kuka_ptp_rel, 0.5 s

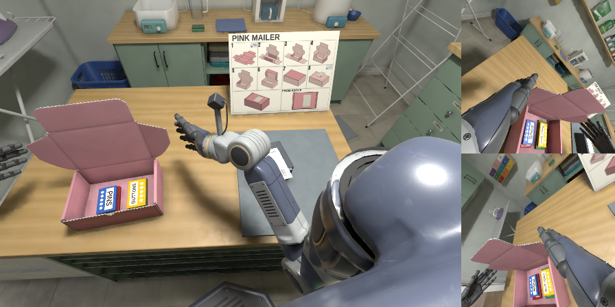R joints 49 7 -51 125 29 -68 83, 484 -82 1060, 41 89 -22, 78 -46 -41, 29, tips 55 104 75, 27 144 97, 4 153 102, -18 145 98, -40 123 85. L joints 42 59 -37 49 96 -87 26, 605 233 1062, -23 -95 -22, -90 13 41, 28, tips 54 -105 74, 27 -141 100, 5 -154 102, -18 -145 97, -39 -121 88. Torso joints 616. Base. Head -32 52. Camera 97 -39 1470, 52 -33 -79, -53 -85 0

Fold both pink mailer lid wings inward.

R: PTP_REL {A1 2.14, A2 6.68, A3 2.57, A4 -7.80, A5 19.68, A6 -2.93, A7 -13.11}
R: GRIP(28.9)
L: PTP_REL {A1 -11.17, A2 12.74, A3 0.45, A4 -29.87, A5 2.82, A6 -11.85, A7 -19.80}
L: GRIP(28.4)
L: SET_thumb({thumb_x 1.4, thumb_y 1.0, thumb_z -0.1})
